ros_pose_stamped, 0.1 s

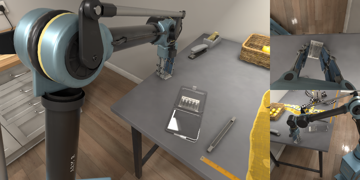R 663 595 23, -1 0 -100, 87 50 -1, 43. Camera 481 -102 550, 2 73 -68, 100 -6 -3
pose: {position: {x: 0.6627, y: 0.5952, z: 0.0232}, orientation: {x: -0.499, y: -0.866, z: 0.002, w: 0.003}}
gripper: {position: 0.0432}

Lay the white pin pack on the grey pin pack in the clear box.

pose: {position: {x: 0.6624, y: 0.5949, z: 0.0282}, orientation: {x: -0.499, y: -0.867, z: 0.002, w: 0.003}}
gripper: {position: 0.0330}
